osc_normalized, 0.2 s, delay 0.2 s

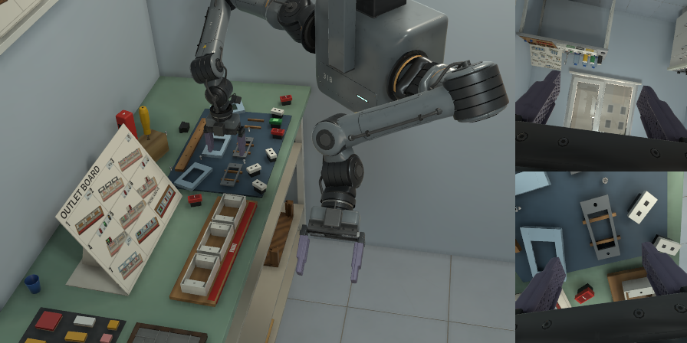R 244 -382 124, 0 2 -100, -60 80 2, 94. L 512 431 420, 66 56 -50, -64 77 0, 94. Base. Camera 1098 1145 1403, -42 -66 -62, -81 58 -7

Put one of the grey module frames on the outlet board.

[-0.002, 0.004, -0.004, 0.007, 0.004, 0.029, -1.00, 0.000, 0.000, 0.000, 0.000, 0.000, 0.000, -1.00, 0.000, 0.000, 0.000]
